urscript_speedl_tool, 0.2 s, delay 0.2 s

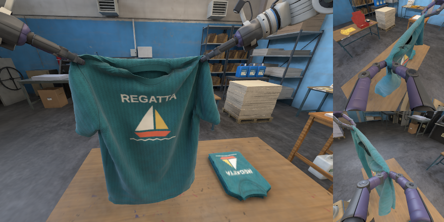R 128 9 440, -80 50 32, 38 0 93, 0, tips 0 -9 147, 0 7 148. L -238 13 358, 59 50 63, 73 0 -68, 0, tips 0 6 147, 0 -9 148. Base. Head -13 24. Camera 804, 0 41 91, 100 0 0

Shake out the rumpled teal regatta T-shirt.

speedl(in_tool([-0.226, -0.109, 0.045, 0.00, 0.00, 0.00]), a=5) # right
rq_move(255) # right
set_thumb([0.000, 0.000, 0.000]) # right
set_index([0.000, 0.000, 0.000]) # right
speedl(in_tool([-0.230, 0.135, 0.051, 0.00, 0.00, 0.00]), a=5) # left
rq_move(255) # left
set_thumb([0.000, 0.000, 0.000]) # left
set_index([0.000, 0.000, 0.000]) # left
set_base([0.000, 0.000, 0.00])
set_head([0.00, 0.00])
